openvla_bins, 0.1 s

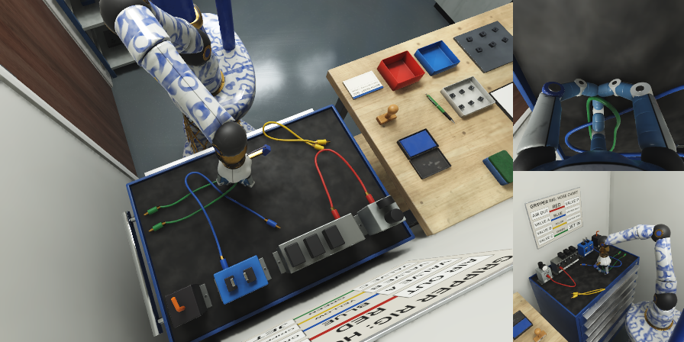R -56 23 830, 0 36 93, -7 93 -36, 0, tips 0 -8 134, 6 3 134, -7 4 134. Base. Camera 786, -1 -35 -94

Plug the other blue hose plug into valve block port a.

129 126 125 128 128 128 0 128 128 128 128 128 128 128 128 128 128 128 128
